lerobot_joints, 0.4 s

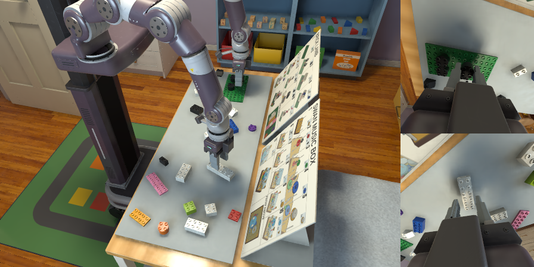R joints 14 62 22 74 0 21 8, 483 -297 68, 0 0 -100, -38 -93 0, 39. L joints -4 56 30 78 0 16 6, 459 164 66, -1 0 -100, 5 -100 0, 30. Torso joints 811. Base. Camera 657 -958 873, -24 67 -70, 96 27 -6
{"right_j1.pos": 14.3, "right_j2.pos": 62.4, "right_j3.pos": 22.3, "right_j4.pos": 74.0, "right_j5.pos": -0.2, "right_j6.pos": 20.8, "right_j7.pos": 7.9, "right_grip.pos": 42, "left_j1.pos": -3.5, "left_j2.pos": 56.3, "left_j3.pos": 30.2, "left_j4.pos": 77.8, "left_j5.pos": 0.2, "left_j6.pos": 16.1, "left_j7.pos": 6.4, "left_grip.pos": 32, "t1.pos": 810.7, "forward.pos": 0.0, "left.pos": 0.0, "turn_left.pos": 0.0}

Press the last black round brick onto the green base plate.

{"right_j1.pos": 14.4, "right_j2.pos": 62.4, "right_j3.pos": 22.3, "right_j4.pos": 74.1, "right_j5.pos": -0.1, "right_j6.pos": 20.8, "right_j7.pos": 7.9, "right_grip.pos": 42, "left_j1.pos": -3.7, "left_j2.pos": 60.0, "left_j3.pos": 30.2, "left_j4.pos": 75.1, "left_j5.pos": 0.4, "left_j6.pos": 14.8, "left_j7.pos": 6.4, "left_grip.pos": 1, "t1.pos": 810.7, "forward.pos": -0.1, "left.pos": -0.1, "turn_left.pos": 0.0}
